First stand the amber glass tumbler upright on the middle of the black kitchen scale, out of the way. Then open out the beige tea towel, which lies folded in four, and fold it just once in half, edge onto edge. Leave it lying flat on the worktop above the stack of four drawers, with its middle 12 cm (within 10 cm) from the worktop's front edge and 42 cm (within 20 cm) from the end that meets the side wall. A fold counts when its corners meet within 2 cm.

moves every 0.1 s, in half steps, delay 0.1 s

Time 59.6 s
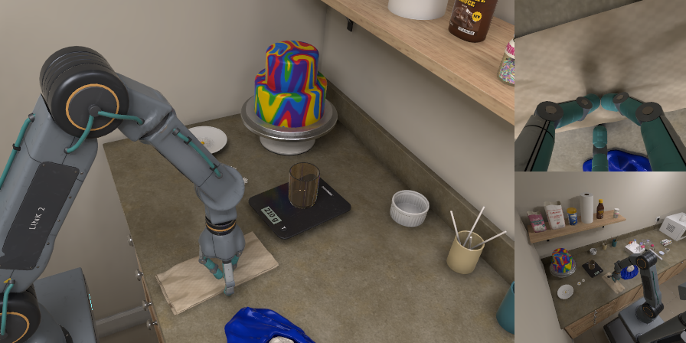C539 R485708422500600500597500474023t500491646i508505647m465520647e443583399

R498500498500514500500
hold
R500500498
hold
hold
Rm510495500
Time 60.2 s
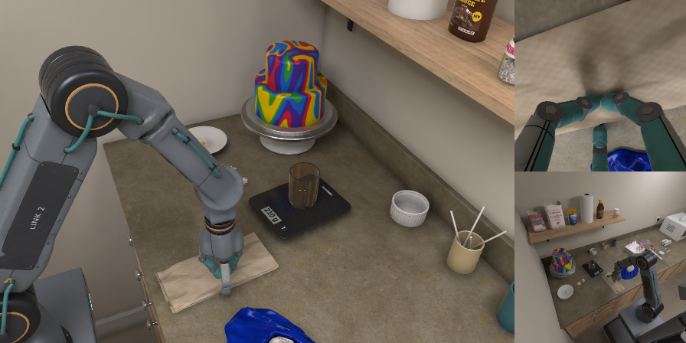C539 R485708423500600500594500467023t500491646i508505647m465520647e443583399

hold
Rm510495500
Rm509495499
hold
hold
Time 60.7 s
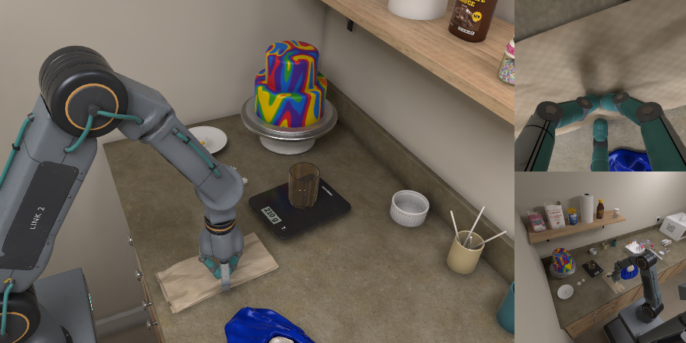C539 R485708423500600500594500467013t500491646i508505647m478513647e443583399

hold
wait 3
Rm507496501
hold
Rm507495500
Rm510494498
